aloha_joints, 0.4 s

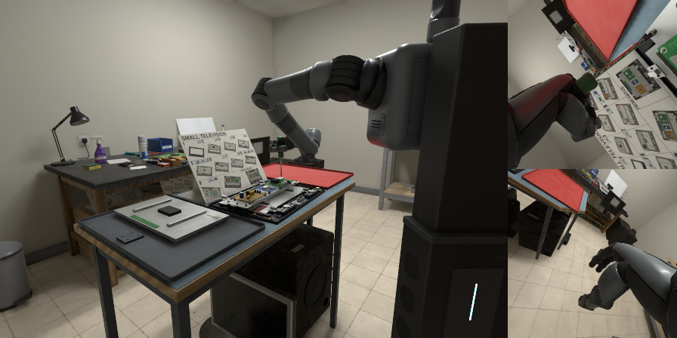R joints -36 105 4 84 -27 44 103, 469 -517 183, 0 0 -100, 84 54 0, 63, tips 16 7 123, 27 86 125, 6 86 125, -16 86 121. L joints 70 62 -104 98 16 -100 42, 594 412 178, -13 98 -14, -98 -11 15, 0, tips 23 -35 95, 24 -40 69, 6 -39 67, -13 -37 59. Torso joints 737. Base. Camera -683 453 370, 98 1 -22, 1 -100 -1
[1.220, 1.080, -1.823, 1.708, 0.271, -1.742, 0.740, 0.00, 0.023, -0.035, 0.095, 0.024, -0.040, 0.069, 0.006, -0.039, 0.067, -0.013, -0.037, 0.059, -0.636, 1.833, 0.069, 1.459, -0.463, 0.771, 1.794, 0.65, 0.016, 0.007, 0.123, 0.027, 0.086, 0.125, 0.006, 0.086, 0.125, -0.016, 0.086, 0.121, 0.737, 0.000, 0.000, 0.000]

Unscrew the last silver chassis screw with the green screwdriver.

[1.187, 0.945, -1.714, 1.538, 0.476, -1.972, 0.767, 0.00, 0.023, -0.036, 0.094, 0.024, -0.041, 0.066, 0.006, -0.041, 0.062, -0.013, -0.038, 0.058, -0.638, 1.831, 0.073, 1.459, -0.465, 0.772, 1.796, 0.65, 0.017, 0.008, 0.123, 0.027, 0.085, 0.125, 0.006, 0.087, 0.125, -0.016, 0.086, 0.121, 0.737, 0.000, 0.000, 0.000]
